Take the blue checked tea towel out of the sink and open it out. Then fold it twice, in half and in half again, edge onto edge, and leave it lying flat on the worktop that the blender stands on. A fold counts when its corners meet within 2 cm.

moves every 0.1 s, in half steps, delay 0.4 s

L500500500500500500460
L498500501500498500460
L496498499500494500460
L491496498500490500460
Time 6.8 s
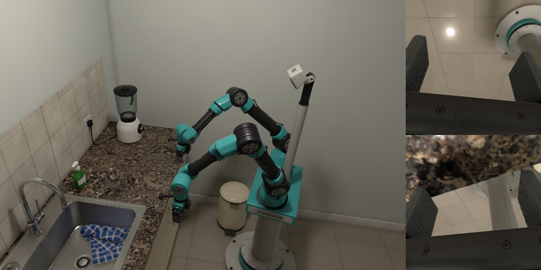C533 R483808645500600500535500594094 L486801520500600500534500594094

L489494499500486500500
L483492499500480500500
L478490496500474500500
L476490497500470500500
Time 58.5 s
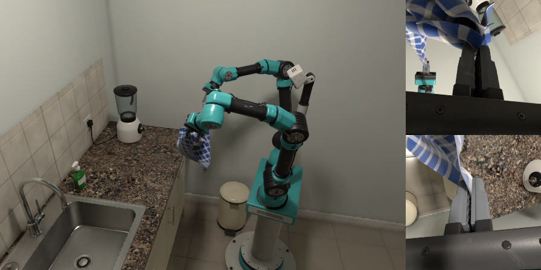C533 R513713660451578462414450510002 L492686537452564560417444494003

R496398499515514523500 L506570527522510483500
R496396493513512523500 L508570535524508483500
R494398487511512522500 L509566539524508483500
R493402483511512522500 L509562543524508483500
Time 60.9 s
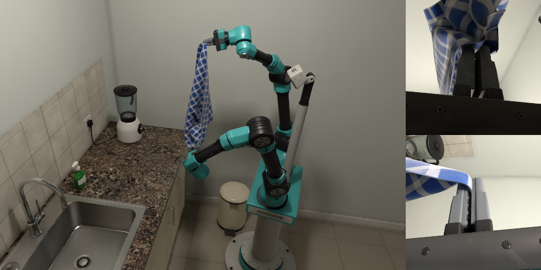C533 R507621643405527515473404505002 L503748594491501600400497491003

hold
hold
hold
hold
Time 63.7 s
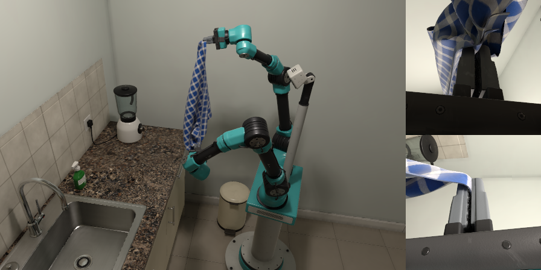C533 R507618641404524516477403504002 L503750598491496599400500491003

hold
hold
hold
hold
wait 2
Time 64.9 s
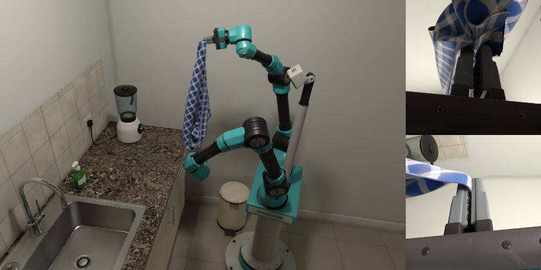C533 R507618641404524516477403504002 L503750598491496599400500491010

L500500500500500500538
hold
hold
hold
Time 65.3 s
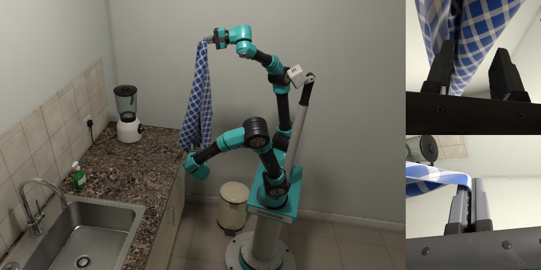C533 R507618642404524516477403504002 L503750598491496599400500491046

hold
hold
hold
hold
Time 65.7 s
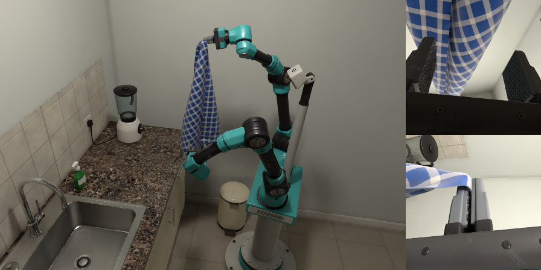C533 R507618642404524516477403504002 L503750598491496599400500491079

hold
hold
hold
hold
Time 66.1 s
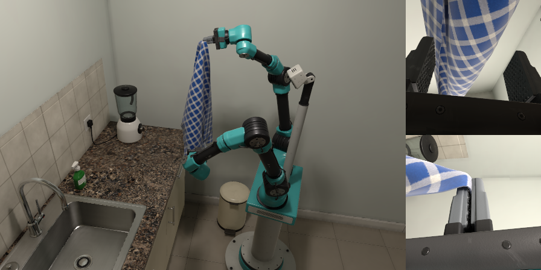C533 R507618641404524516477403504002 L503750598491496599400500491079

hold
hold
hold
hold
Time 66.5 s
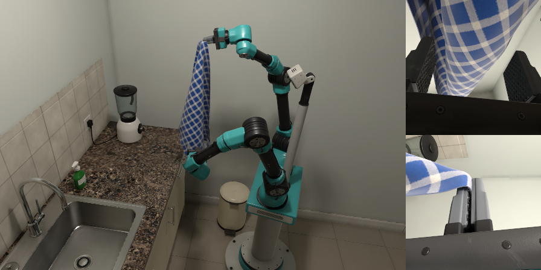C533 R507618641404524516477403504002 L503750598491496599400500491079

hold
hold
hold
hold
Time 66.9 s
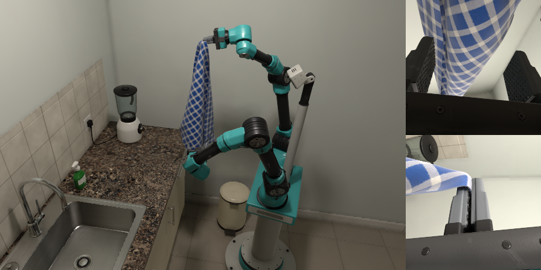C533 R507618642404524516477403504002 L503750598491496599400500491079

hold
hold
hold
hold
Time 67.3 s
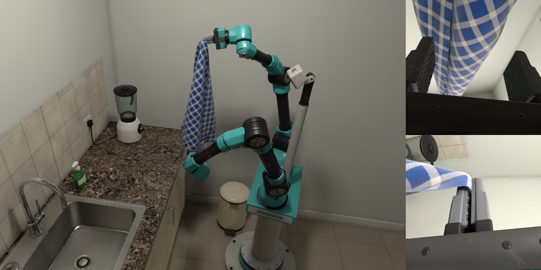C533 R507618642404524516477403504002 L503750598491496599400500491079

hold
hold
hold
hold
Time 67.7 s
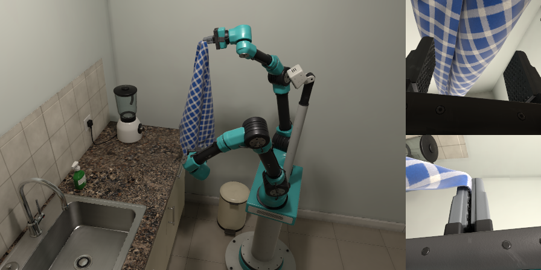C533 R507618642404524516477403504002 L503750598491496599400500491079

hold
hold
hold
hold
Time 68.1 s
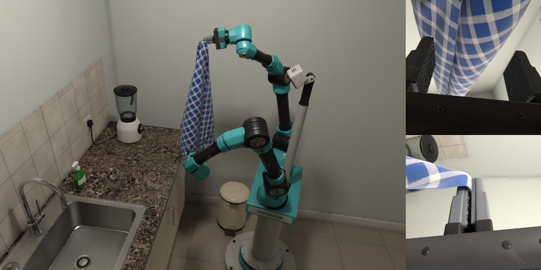C533 R507618641404524516477403504002 L503750598491496599400500491079

hold
hold
hold
hold
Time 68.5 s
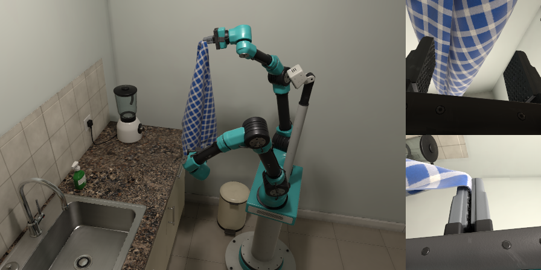C533 R507618641404524516477403504002 L503750598491496599400500491079

hold
hold
hold
hold
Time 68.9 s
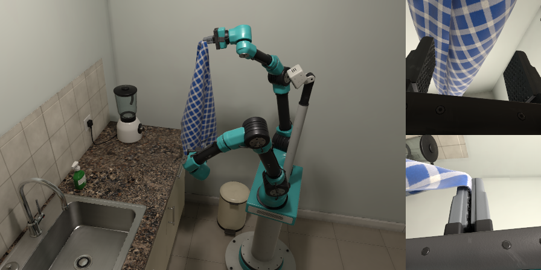C533 R507618642404524516477403504002 L503750598491496599400500491079

hold
hold
hold
hold
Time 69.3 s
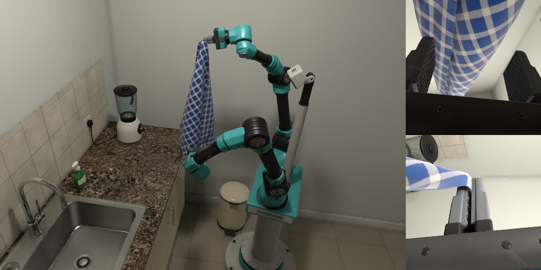C533 R507618642404524516477403504002 L503750598491496599400500491079

hold
hold
hold
hold
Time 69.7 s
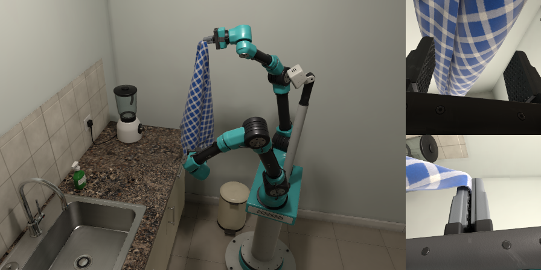C533 R507618642404524516477403504002 L503750598491496599400500491079

hold
hold
hold
hold
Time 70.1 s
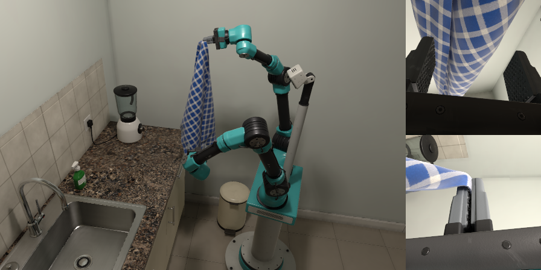C533 R507618642404524516477403504002 L503750598491496599400500491079

hold
hold
hold
hold
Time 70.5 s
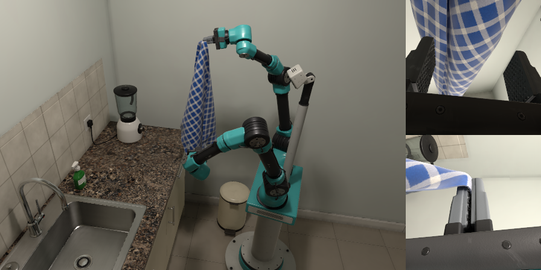C533 R507618642404524516477403504002 L503750598491496599400500491079

hold
hold
hold
hold
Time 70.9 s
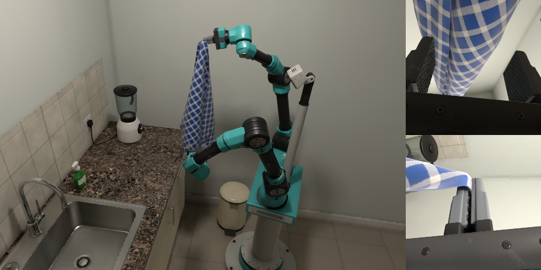C533 R507618642404524516477403504002 L503750598491496599400500491079

hold
hold
hold
hold
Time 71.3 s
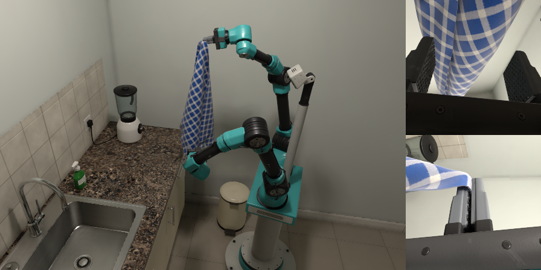C533 R507618642404524516477403504002 L503750598491496599400500491079

hold
hold
hold
hold
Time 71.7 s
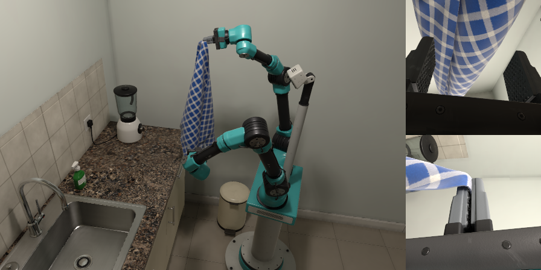C533 R507618642404524516477403504002 L503750598491496599400500491079

hold
hold
hold
hold
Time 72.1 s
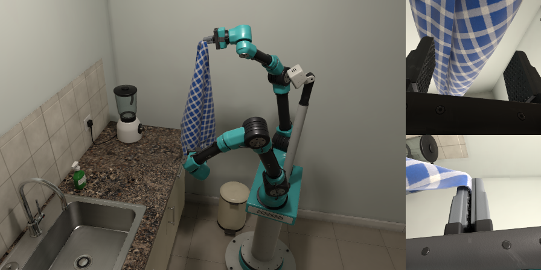C533 R507618642404524516477403504002 L503750598491496599400500491079

hold
L502506506498504501460
L505512511496512501460
L508520521494522500462
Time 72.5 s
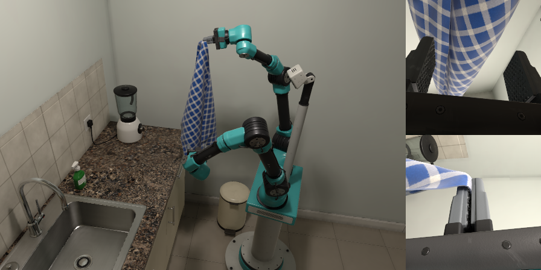C533 R507618642404524516477403504002 L503750598491496599400500491079

L510526528492528500500
L512530534490534501500
L513530531488534501500
L514532533488534501500
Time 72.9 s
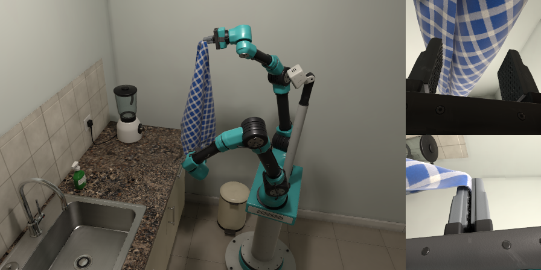C533 R507618641404524516477403504002 L504752600497498600400499497060

L516530535490532501500
L515528535494524500500
L514522533496514501500
L510514526498506501500
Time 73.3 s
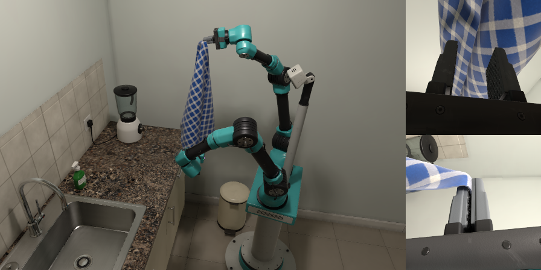C533 R507618641404524516477403504002 L507758606521506598402499521035

L508506519
L503504510
hold
hold
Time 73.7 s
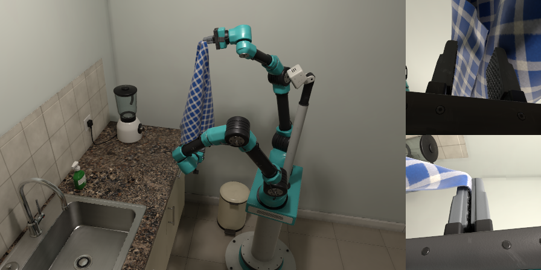C533 R507618642404524516477403504002 L510764614536511593407500536035

hold
hold
hold
hold
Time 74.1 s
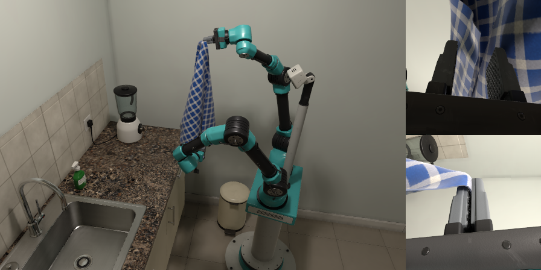C533 R507618642404524516477403504002 L511765616536510593407500536035

hold
hold
hold
hold
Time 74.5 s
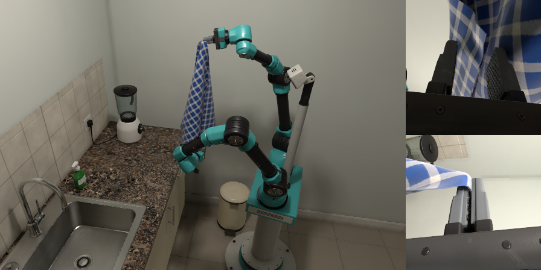C533 R507618642404524516477403504002 L511765616536510593407500536035

hold
hold
hold
hold
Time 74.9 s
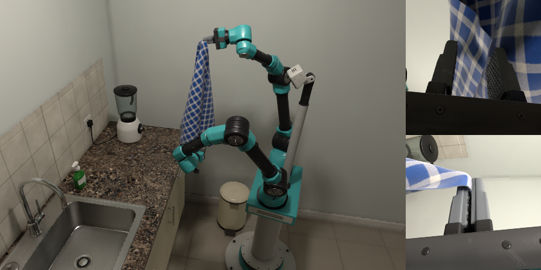C533 R507618642404524516477403504002 L511765616536510593407500536035

hold
hold
hold
hold
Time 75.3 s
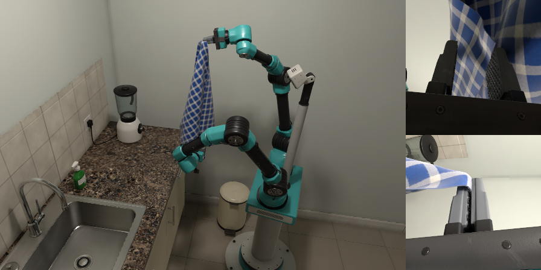C533 R507618642404524516477403504002 L511765616536510593407500536035

hold
hold
hold
hold
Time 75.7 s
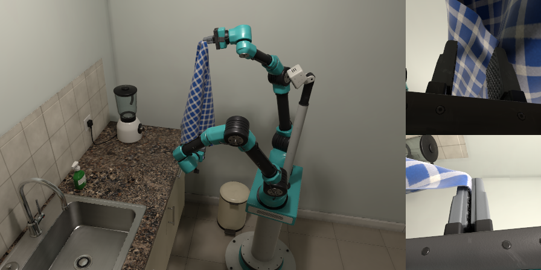C533 R507618642404524516477403504002 L511765616536510593407500536035

hold
hold
hold
hold
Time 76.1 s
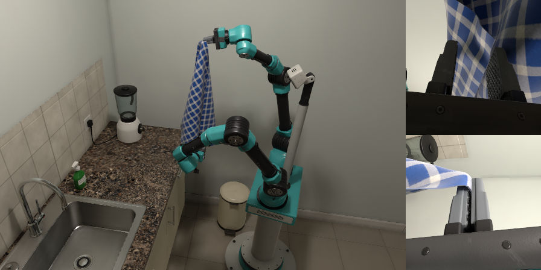C533 R507618642404524516477403504002 L511765616536510593407500536035

hold
hold
hold
hold
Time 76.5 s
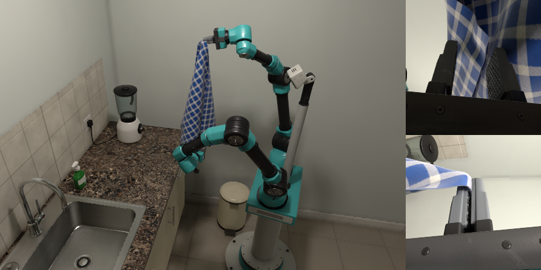C533 R507618642404524516477403504002 L511765616536510593407500536035

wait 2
L502500506
L504502513
L509504522
L511504530500502500500
L510504535
L510506533
L509504524
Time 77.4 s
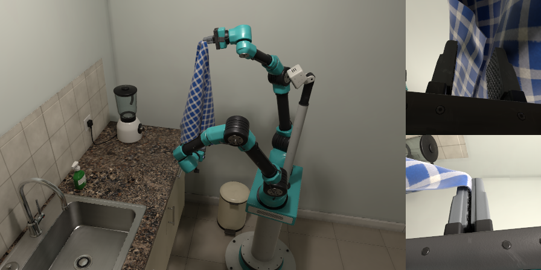C533 R507618642404524516477403504002 L511765617536510593407500536035

L505502515
L502500508
hold
L500500500
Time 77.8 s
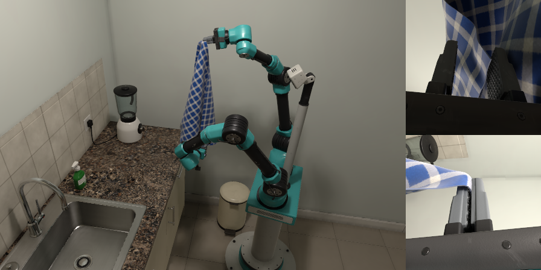C533 R507618641404524516477403504002 L513766624537510592407500537035

hold
hold
hold
hold
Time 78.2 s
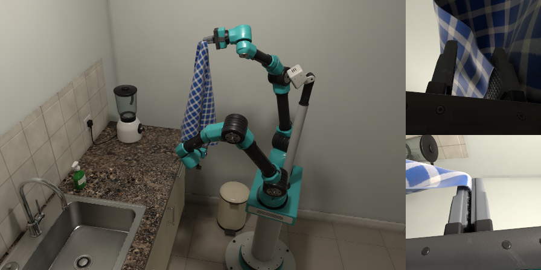C533 R507618641404524516477403504002 L514766626537510593407500537035

hold
hold
hold
hold
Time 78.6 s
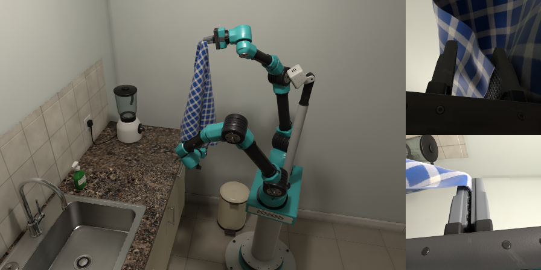C533 R507618642404524516477403504002 L514766626536510593407500537035

hold
hold
hold
hold
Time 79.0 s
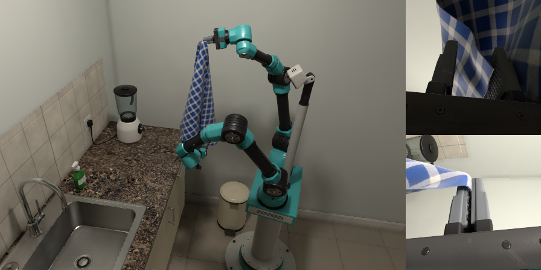C533 R507618642404524516477403504002 L514766626536510593407500537035

hold
hold
hold
hold
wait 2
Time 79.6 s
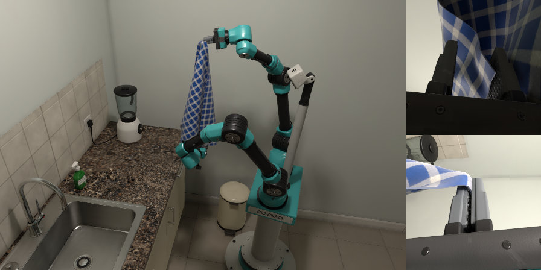C533 R507618642404524516477403504002 L514766626537510593407500537035

hold
hold
L500500500500500500464
hold
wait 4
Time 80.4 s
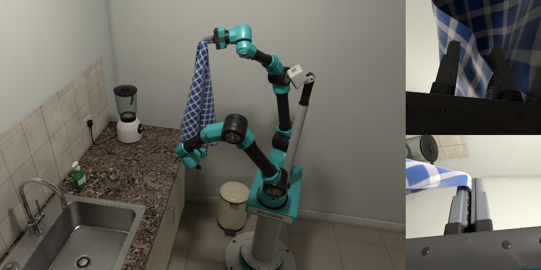C533 R507618642404524516477403504002 L514766626536510593407500537026

hold
hold
hold
hold
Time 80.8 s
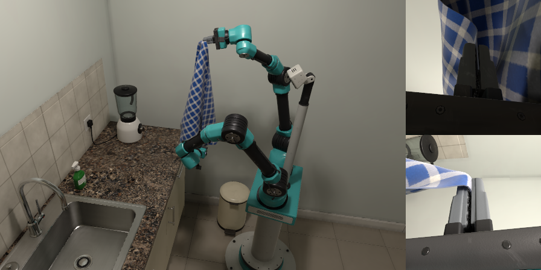C533 R507618642404524516477403504002 L514766626536510593407500537002

hold
hold
hold
hold
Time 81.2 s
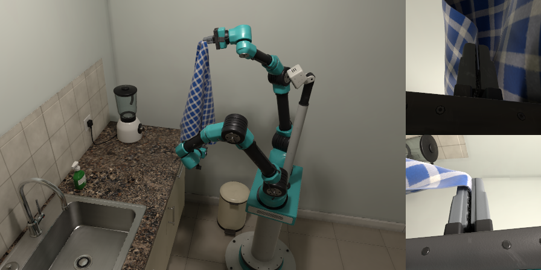C533 R507618642404524516477403504002 L514766626536510593407500537002

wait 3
L498498492498500501500
R499502504 L495494485494498502500
R500504508499500498500 L493490475492496502500
R501506510 L492488465490496503500
R501508510 L488486451487494504500
R503510516 L485480442483494505500
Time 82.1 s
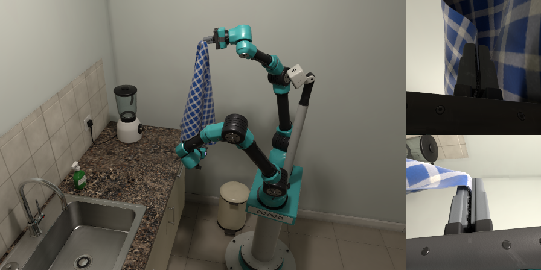C533 R507618642404524516477403504002 L514766625536511592407500537002

R504512520499500498500 L481476428479492506500
R503516524 L479474421477490507500
R503518524 L478468411475490507500
R504518528499500498500 L476466403473488508500
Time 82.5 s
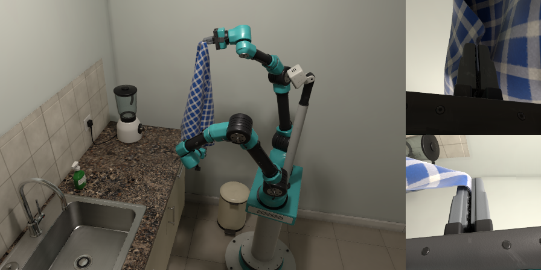C533 R507620644404525516476403504002 L512763618533519593406501533002

R501520525 L473464402472488510500
R499524523501500496500 L472460404473488514500
R499528523 L472456406473490516500
R498530521499500498500 L470454407474490518500
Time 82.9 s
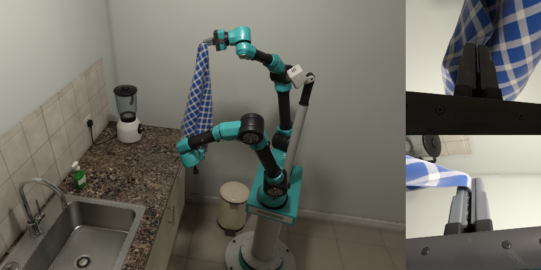C533 R508623648405526516475403505002 L507758601525535590404501527002

R496532522499500496500 L471454415475490520500
R495536518 L472450412473492522500
R493540519499500496500 L471446415474492526500
R492540517499500496500 L470444419477492528500
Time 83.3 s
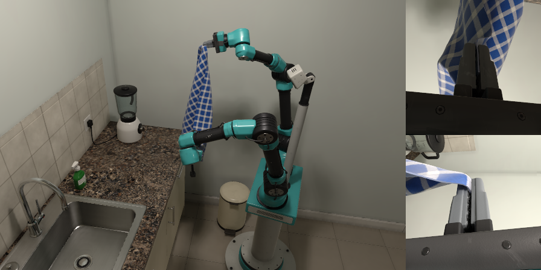C533 R507628654405528516472404504002 L501749579513555583402496518002

R486544515501500496500 L467440422477492530500
R483546513499500496500 L462440428477494530500
R479546514499500496500 L459438433477492530500
R475546516499500496500 L455440440480490531500
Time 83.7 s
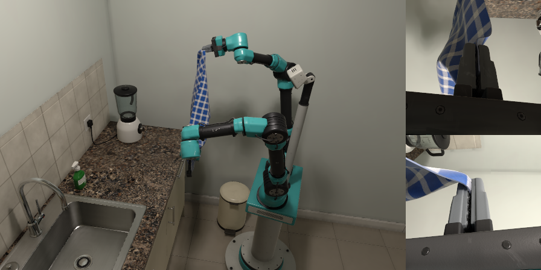C533 R507636658406530515470405505002 L495738561498570571402483514002

R469548515 L451440446480490531500
R465550515499500498500 L446436449480488531500
R458552514501500496500 L441434457482486532500
R454552514 L439436464484486532500
